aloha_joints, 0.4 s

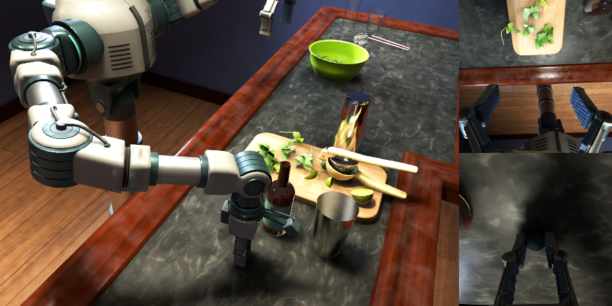R joints 89 38 -99 80 -89 79 -152, 569 -239 20, 0 0 -100, 23 -97 0, 26. L joints 119 26 -81 87 -64 112 -112, 443 98 374, 0 0 -100, 0 -100 0, 96. Torso joints 479. Camera 797 -735 700, -38 70 -61, 86 51 5
[2.072, 0.455, -1.412, 1.513, -1.119, 1.949, -1.959, 1.00, 1.554, 0.668, -1.736, 1.389, -1.559, 1.386, -2.648, 0.27, 0.479]

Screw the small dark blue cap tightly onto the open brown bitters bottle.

[2.072, 0.455, -1.412, 1.513, -1.119, 1.949, -1.959, 1.00, 1.562, 0.670, -1.733, 1.393, -1.557, 1.393, -2.648, 0.00, 0.479]
